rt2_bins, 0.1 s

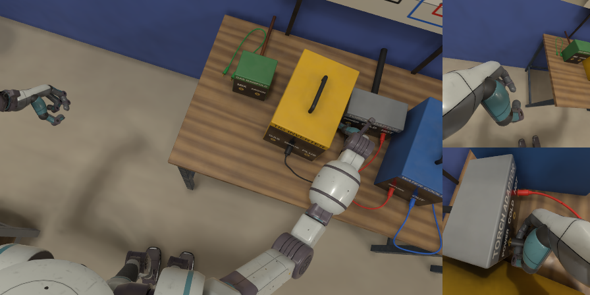R 734 -724 44, 67 36 -65, -14 -80 -58, 6, tips 21 40 131, 27 78 134, 9 56 78. L 539 320 273, -28 -61 -74, -91 -7 40, 13, tips 24 -35 133, 26 -82 135, 9 -55 93. Base. Camera 196 -239 1381, 27 1 -96, 14 -99 3

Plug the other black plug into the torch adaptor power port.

0 128 127 128 128 128 128 255 128 128 128 128 128 128 128 128 128 128 128 128 128 128 128 227 128 128 128 128 128 128 128 128 128 128 128 128
